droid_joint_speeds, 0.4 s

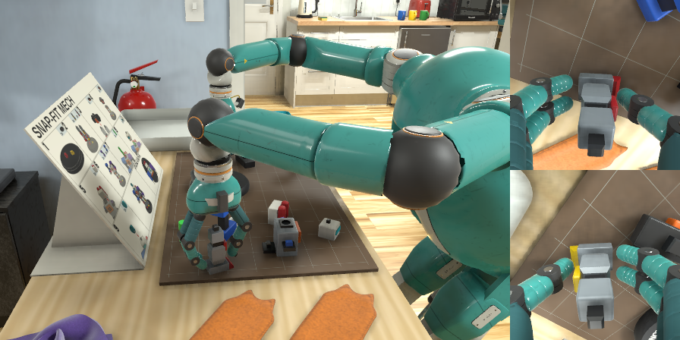R joints 109 64 -74 88 -85 89 90, 575 -212 868, 1 1 -100, -75 66 0, 41, tips 0 -30 146, 12 28 147, -12 29 147. L joints 104 75 -70 91 -85 89 -114, 560 292 869, 0 0 -100, -91 -42 0, 42, tips 0 30 145, 12 -29 147, -12 -29 147. Torso joints 377. Base. Camera 512 914 1302, -2 -91 -41, -100 2 1

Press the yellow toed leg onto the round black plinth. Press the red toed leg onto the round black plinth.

[0.00, 0.00, 0.00, 0.00, 0.00, 0.00, 0.00, 0.79, 0.000, 0.013, 0.000, 0.000, -0.012, 0.000, 0.000, -0.012, 0.000, 0.00, 0.00, 0.00, 0.00, 0.00, 0.00, 0.00, 0.77, 0.000, -0.010, 0.000, 0.000, 0.012, 0.000, 0.000, 0.012, 0.000, 0.000, 0.000, 0.000, 0.000]
